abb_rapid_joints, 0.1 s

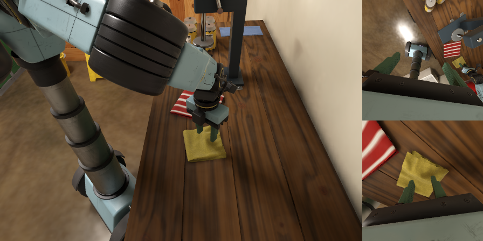R joints 8 93 -50 115 72 -51 25, 252 -474 953, 0 0 -100, 8 -100 0, 42. L joints 123 10 -96 78 -58 97 -111, 422 -1 1375, 0 0 -100, 0 -100 0, 110. Torso joints 459. Camera -87 -791 1484, 43 55 -71, 74 -67 -7
T_ROB_R: MoveAbsJ [7.9,92.8,-49.6,115.0,72.4,-51.3,25.0], vmax, fine, tool0;
T_ROB_R: g_MoveTo 41.8;
T_ROB_L: MoveAbsJ [123.4,9.6,-96.0,78.1,-57.8,96.7,-111.4], vmax, fine, tool0;
T_ROB_L: g_MoveTo 110.0;
Set_torso [458.8];

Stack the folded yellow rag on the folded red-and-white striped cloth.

T_ROB_R: MoveAbsJ [6.6,94.5,-50.5,118.4,70.1,-49.6,13.3], vmax, fine, tool0;
T_ROB_R: g_MoveTo 33.8;
